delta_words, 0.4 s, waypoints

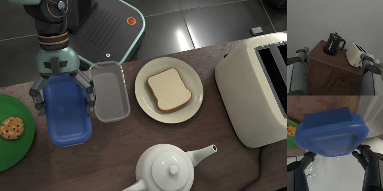R -76 671 193, 14 71 -69, 99 -7 13, 92, tips 0 -54 146, 12 57 147, -12 53 147. L 640 524 762, 27 12 -95, -89 -34 -30, 126, tips 0 75 145, 12 -74 147, -12 -74 147. Camera 777, 15 94 32, 99 -16 0

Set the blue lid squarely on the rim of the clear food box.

R right 3 away 2 close 18t500515500i500487500m500491500 L left 1 away 1 tipaway 0
